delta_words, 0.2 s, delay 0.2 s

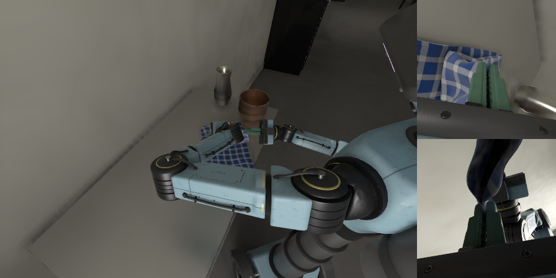R 168 595 603, -97 -19 -11, -3 61 -79, 3. L -1 629 610, -42 67 61, -8 -70 71, 3. Camera 743, -1 73 68, 100 1 0

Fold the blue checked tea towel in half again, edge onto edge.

R right 2 down 11 near 7 tipaway 1 close 3 L right 1 down 7 near 8 close 3
